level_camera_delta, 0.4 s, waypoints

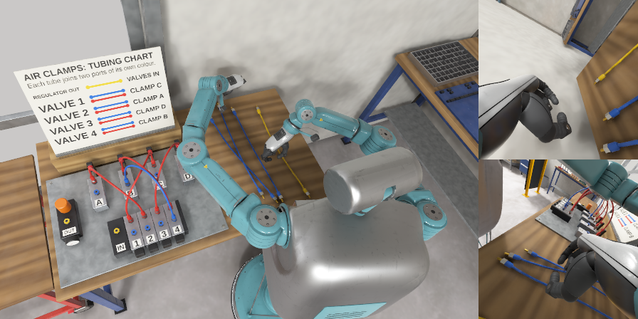R 258 1019 599, 10 98 -20, -94 3 -35, 10, tips 17 29 106, 18 65 107, 6 43 74. L 96 996 908, -1 90 44, -80 26 -54, 11, tips 18 -28 106, 18 -66 108, 6 -43 74. Base. Camera 1125, 11 86 50, 99 -12 0

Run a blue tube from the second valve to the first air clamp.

R459562439471498488501t500499500i499500500m500500499 L466582479500525533501t500500500i500500500m500500500 B500500500
